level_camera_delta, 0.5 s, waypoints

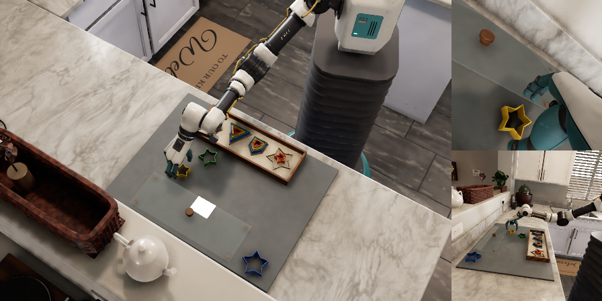R -150 1585 917, 1 100 0, -62 1 -78, 72, tips 15 4 124, 23 90 125, 6 90 125, -10 40 66, -21 39 60. Base. Camera 1642, 0 85 53, 100 -1 0

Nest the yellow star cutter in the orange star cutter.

R499504500500500501493t500506500i500493500m500494500r500500500l500500500 B500500500
